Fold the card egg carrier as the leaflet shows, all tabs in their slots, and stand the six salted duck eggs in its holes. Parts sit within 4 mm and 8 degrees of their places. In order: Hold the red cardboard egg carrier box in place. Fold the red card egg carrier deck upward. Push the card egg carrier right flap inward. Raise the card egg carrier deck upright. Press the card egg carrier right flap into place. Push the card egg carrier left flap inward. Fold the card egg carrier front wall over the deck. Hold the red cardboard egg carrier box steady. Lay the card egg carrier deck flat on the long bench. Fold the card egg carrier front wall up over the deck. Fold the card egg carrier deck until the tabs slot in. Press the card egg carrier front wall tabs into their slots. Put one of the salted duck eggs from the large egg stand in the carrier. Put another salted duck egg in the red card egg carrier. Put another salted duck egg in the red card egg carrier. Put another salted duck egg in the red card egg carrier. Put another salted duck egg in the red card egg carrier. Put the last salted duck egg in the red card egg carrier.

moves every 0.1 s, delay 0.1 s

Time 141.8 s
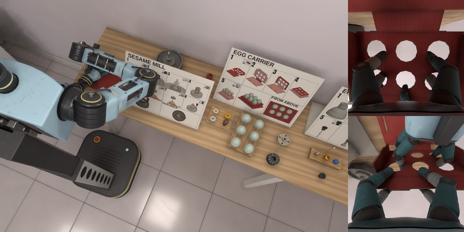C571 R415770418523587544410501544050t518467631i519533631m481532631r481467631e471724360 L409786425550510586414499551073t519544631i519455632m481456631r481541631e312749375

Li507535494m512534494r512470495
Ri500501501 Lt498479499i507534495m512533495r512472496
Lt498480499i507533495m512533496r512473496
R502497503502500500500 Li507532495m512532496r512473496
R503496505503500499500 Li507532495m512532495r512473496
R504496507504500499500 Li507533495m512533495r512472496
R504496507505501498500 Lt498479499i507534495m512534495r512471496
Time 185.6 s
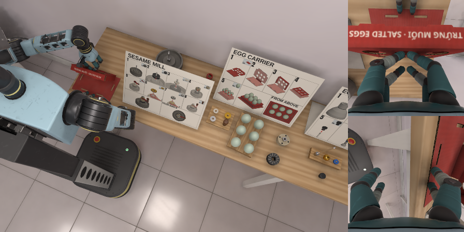C571 R384816373522581555531441574100t518442631i519558631m481558631r481443631e446760334 L398782413498600494406501535003t519510630i519490631m481490631r481510631e325740406

L500505500t499500501e498497503
L498506497501500499500
L497508493503500499500
Ri500490502 L497510492503500499500
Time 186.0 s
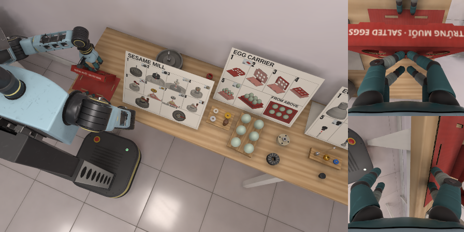C571 R384816373522581555531441574101t518442631i519558631m481559631r481443631e446761334 L398783412499600495406501535002t519509631i519490631m481490631r481510631e323739407

L497511491504500499500t500502501
Rm500487503 L498511491504500498500
Ri500489501 L498509493
Rm500486502 L499506497502500499500t499502501
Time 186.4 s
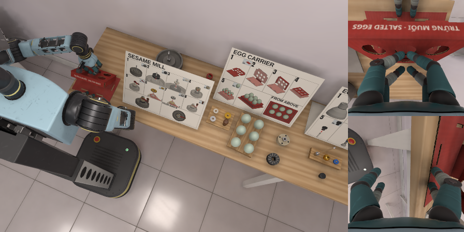C571 R384816373522581555531441574101t518442631i519559631m481559631r481443631e446761334 L397787409500600499406501535003t519509631i519490631m481490631r481510631e321740406

hold
hold
hold
hold
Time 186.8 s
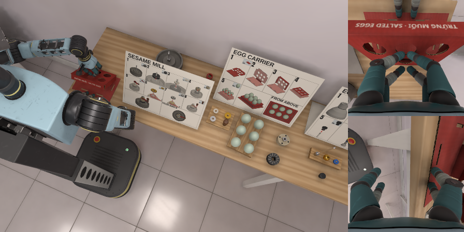C571 R384816374523581554531441574100t518442631i519558630m481558631r481443631e446761334 L397787408500600500406501535003t518509631i519490631m481490631r481510631e321741406

hold
Ri500490503 L499505497502500499500
L498510494504500498500t500502501
L497514492505500498500
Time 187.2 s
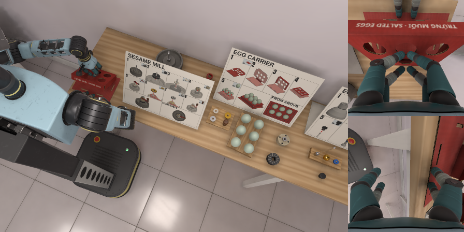C571 R384816374523581554531441574100t518442631i519558631m481558631r481443631e446761334 L397788408501600501406501535003t518509631i519490631m481490631r481510631e321741405

L497516493506500498500
L498516494506500498500
L499514495506500498500
Rm500486503 L499513495504500498500t499502500
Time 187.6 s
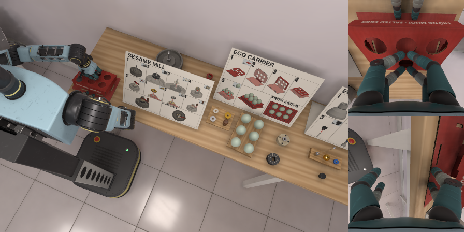C571 R384816373522581554531441574100t518442631i519558631m481558631r481443631e446761334 L396794405503600509406500535003t519510632i519490631m481490631r481510631e318743403

L499512496503500498500
Ri500489503 L499508498502500499500
hold
Lt500501500
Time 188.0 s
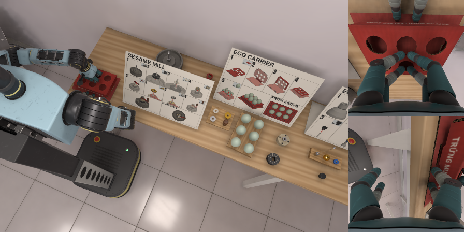C571 R384816373522581555531441574100t518442631i519558631m481558631r481443631e446761334 L396797405505599512406500535004t518510631i519490631m481490631r481510631e317744402

Ri500489502
hold
Lt501501501
Ri500489502
L500501500
hold
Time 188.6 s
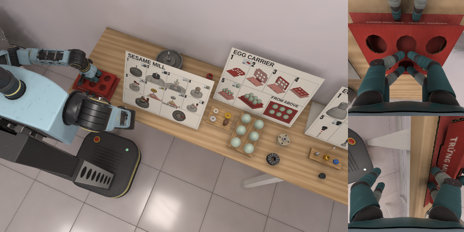C571 R384816374522581555531441574100t518442631i519558631m481558631r481443631e446761334 L396797405505599512406500535004t519510631i519490631m481490631r481510631e317744402

hold
Lt500501500
Lt500500501
Lt500500501
Lt499500500
L501501500t500500499
L501501501499500500500
L501501502498500501500
L501501502497500501500
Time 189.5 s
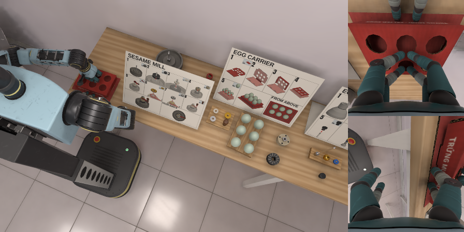C571 R384816374522581555532441574100t518442631i519558631m481558631r481443631e446761334 L396797405505599511406501535003t519510631i519490631m481490631r481510631e317744402

L501501502
hold
hold
hold
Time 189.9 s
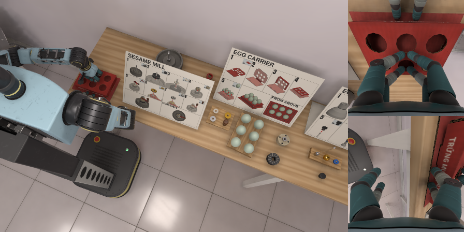C571 R384816374523581555531441574100t518442631i519558631m481558631r481443631e446761334 L396797405504600508406501535003t519510631i519491631m481490631r481510631e318744402

L501502503494500502500t499500501i500500501
L502503506488500505500
L502503507484500506500
L503503507485500505500
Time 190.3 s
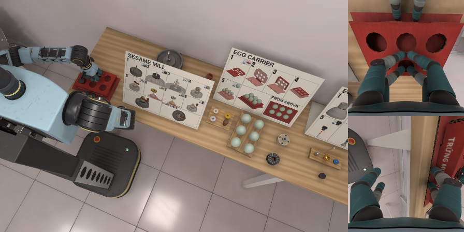C571 R384816373523581555532441574100t518442631i519558631m481558631r481443631e446761334 L396798406500600500406500535002t518509631i519491631m481490631r481510631e321743403

L502502506490500503500
L502501504i500499500
hold
L501500501500500500500
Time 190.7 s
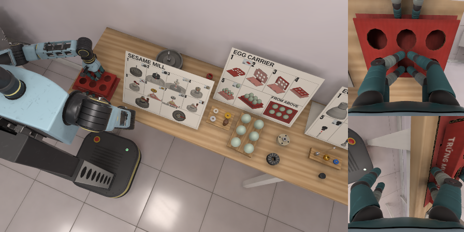C571 R384816374522581555531441574100t518442631i519558631m481558631r481443631e446761334 L397798408496599488406501535003t518510632i519491631m481490631r481510631e323743404

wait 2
Lt500500499
hold
L500501500t501500499
L500501500499500500500
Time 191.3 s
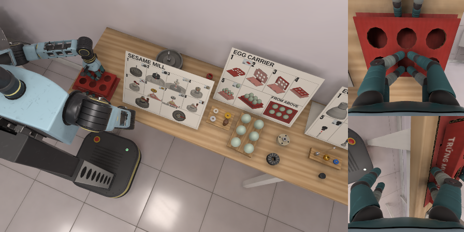C571 R384816374522581555531441574100t518442631i519558631m481558631r481443631e446761334 L397798408496599488406501535003t518510631i519490631m481490631r481510631e324743404

L500501501
L500501501499500501500
hold
Ri500490502
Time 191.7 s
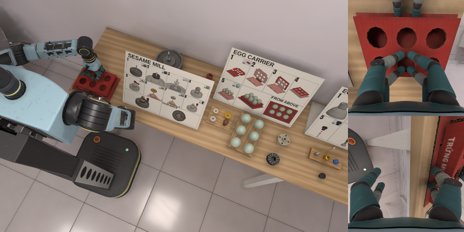C571 R384816373522581555531441574100t518442631i519558631m481558631r481443631e446761334 L397799408496599486406501535003t519510631i519490631m481491631r481509631e324743404

hold
Li500501500
hold
Lm500499501
L501501501
hold
L501501501501500499500
L500502501503500499500
L500503501504500499500i500499500
